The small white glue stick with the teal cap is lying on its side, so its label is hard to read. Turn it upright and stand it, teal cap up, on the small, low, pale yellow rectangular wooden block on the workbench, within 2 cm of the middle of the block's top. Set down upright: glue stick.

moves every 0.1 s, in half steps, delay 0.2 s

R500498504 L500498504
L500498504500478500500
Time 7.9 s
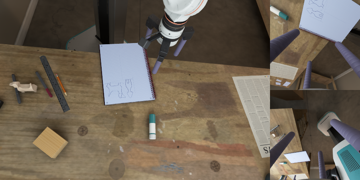C565 R388606415500600500431500573116e343543503 L535629341500600500431500572116e469525401

L500498504500444500500
L500498502500422500500e469522476
L500498502500416500500
L500496502500414500500e468524474
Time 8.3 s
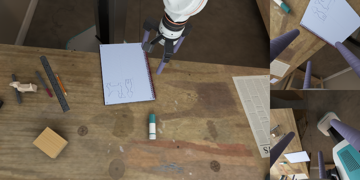C565 R388606415500600500431500573116e343543503 L535629341500600500413500550116e467526400

L500496502500418500500
L501500494496432500490
L500510472486458502500e494514485
L502520449478482503477e504510483
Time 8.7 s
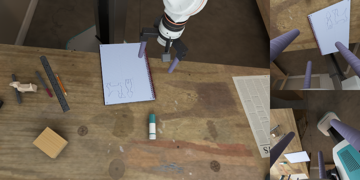C565 R388606415500600500431500573116e343543503 L535629340500600500401500489116e460531394

L504524435474490501500
L505526429470490502488
L503526427468490504500
L503526429468490504484
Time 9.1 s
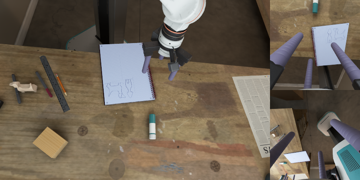C565 R388606415500600500431500573116e343543503 L536634328499599484404495473087e461533391

L503526429468488504500e528502484
L501526429468490504500e532504484
L501530429466490504500e545502486
L502536433466490504500e557500485
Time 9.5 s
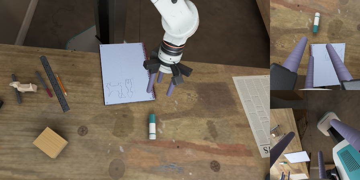C565 R388606415500600500431500573116e343543503 L537641311498592462407484466064e468533388

L503540441468492506500e568502483
L502542449470492506500e570508481
L501536464476492505500e554512481
L499524478482496504500
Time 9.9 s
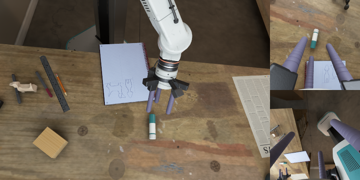C565 R388606415500600500431500573116e343543503 L537650296498581441411472465064e481534384

L497510490488498501500
hold
hold
hold
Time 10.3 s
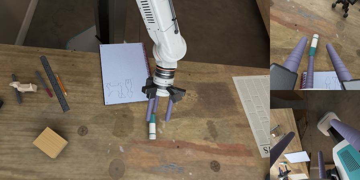C565 R388606415500600500431500573116e343543503 L537655292498574433413466465064e489536381

hold
hold
L500496504
L501494506
hold
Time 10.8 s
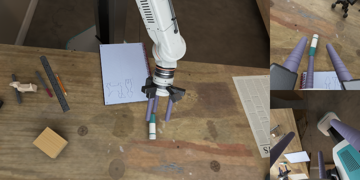C565 R388606415500600500431500573116e343543503 L537655292498574433413466465064e489536381

hold
hold
L498528486500500500492
L497556472500502500485
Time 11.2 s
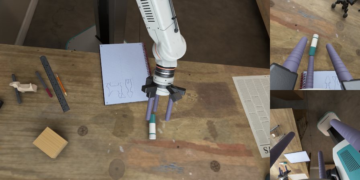C565 R388606415500600500431500573116e343543503 L537654292498574433413466465064e489535382

L499560474
L498544482500500500482
L497526490
L500514498
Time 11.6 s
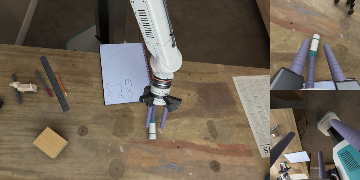C565 R388606415500600500431500573116e343543503 L536666287497574433412466466044e492542375

L500504500
hold
hold
L500498502500500500460
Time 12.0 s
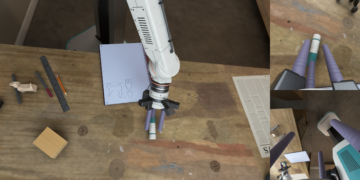C565 R388606416500600500431500573116e343543503 L536669285498574433412466466042e493545372

L500498504500500500460
L500496504500500500460
L500496504500500500469
hold
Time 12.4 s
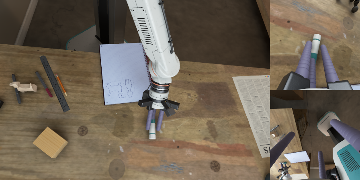C565 R388606415500600500431500573116e343543503 L536669285498574433412466466030e493545372

hold
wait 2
L496472502503498506500
L492444503506498513500
L488432501508500519500e510468533
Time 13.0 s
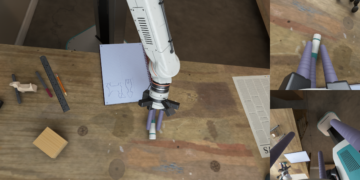C565 R388606415500600500431500573116e343543503 L536669285497575434413466465028e493545372

L486434502511500521500
L482436500513498523500
L476438499513498525500
L474446501513498523500
